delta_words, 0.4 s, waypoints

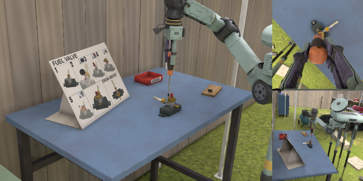R 163 374 1392, 0 100 0, -23 0 97, 32. Base. Camera 631, 1 35 94, 100 -3 0

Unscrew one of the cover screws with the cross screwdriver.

R down 2 cw 48 close 32 B500500500
